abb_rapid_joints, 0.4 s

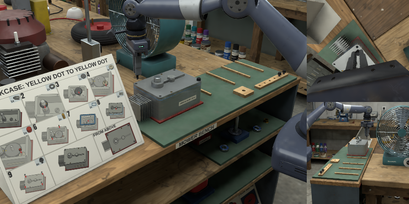R joints -14 59 34 1 87 -41, 673 151 158, -1 1 -100, 82 -58 -1, 12. Torso joints 528. Base. Camera -48 1046 653, 52 -71 -48, -81 -59 0
MoveAbsJ [-13.6,59.4,34.3,0.6,86.8,-41.0], vmax, fine, tool0;
g_MoveTo 11.9;
Set_torso [528.0];
Set_base [0.0,0.0,0.0];

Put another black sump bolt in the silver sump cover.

MoveAbsJ [-14.2,60.7,33.4,0.7,86.2,-40.6], vmax, fine, tool0;
g_MoveTo 0.0;
Set_base [0.0,0.1,0.0];
